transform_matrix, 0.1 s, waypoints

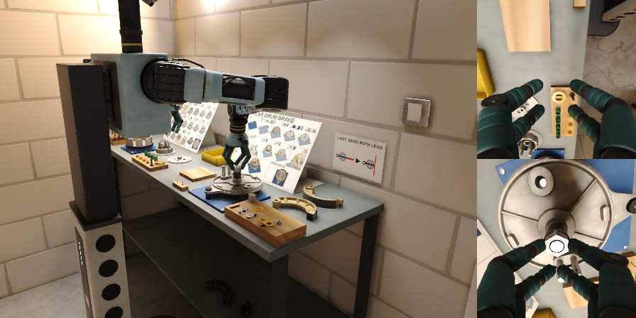R 417 -10 112, 1 10 -100, -97 24 1, 22, tips 18 -19 131, 19 20 131, -19 8 127, -19 -9 128. L 303 336 200, -1 0 -100, -100 -2 0, 32, tips 19 24 131, 19 -24 131, -19 -24 131, -19 23 131. Base. Camera -319 -1090 527, 55 79 -29, 82 -57 0
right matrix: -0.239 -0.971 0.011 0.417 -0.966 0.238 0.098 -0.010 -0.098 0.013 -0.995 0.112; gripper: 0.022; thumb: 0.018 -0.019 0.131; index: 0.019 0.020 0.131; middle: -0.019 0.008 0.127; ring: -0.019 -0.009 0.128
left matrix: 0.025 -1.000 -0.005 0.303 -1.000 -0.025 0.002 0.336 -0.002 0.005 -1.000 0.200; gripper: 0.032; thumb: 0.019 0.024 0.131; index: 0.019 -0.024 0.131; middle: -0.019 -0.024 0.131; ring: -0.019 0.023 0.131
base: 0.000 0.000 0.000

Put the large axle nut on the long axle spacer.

right matrix: -0.887 -0.453 0.085 0.429 -0.451 0.891 0.048 -0.021 -0.097 0.005 -0.995 0.111; gripper: 0.007; thumb: 0.019 -0.012 0.129; index: 0.019 0.009 0.128; middle: -0.019 0.009 0.128
left matrix: 0.025 -1.000 -0.005 0.303 -1.000 -0.025 0.004 0.336 -0.004 0.005 -1.000 0.200; thumb: 0.018 0.024 0.131; index: 0.019 -0.025 0.131; ring: -0.019 0.025 0.131
